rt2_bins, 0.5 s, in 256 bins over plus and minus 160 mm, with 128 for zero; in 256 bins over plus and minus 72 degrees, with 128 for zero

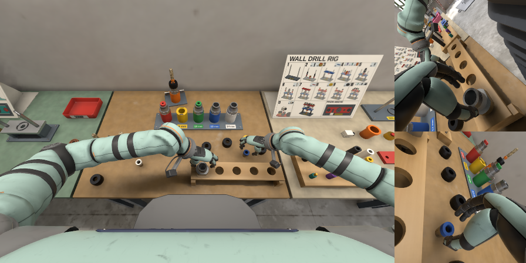R 369 -218 860, 0 0 -100, 64 77 0, 39, tips 13 13 105, 20 65 106, 5 65 106. L 279 -21 929, 0 0 -100, -8 100 0, 48, tips 13 -9 104, 20 -70 106, 5 -70 106. Base. Head 0 56. Camera 78 -1 1473, 53 0 -85, 0 -100 0

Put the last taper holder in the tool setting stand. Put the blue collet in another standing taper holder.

0 129 128 114 128 128 128 145 128 130 127 128 126 127 128 126 128 129 128 107 128 128 128 123 128 123 128 127 130 128 128 130 127 128 128 128 128 128
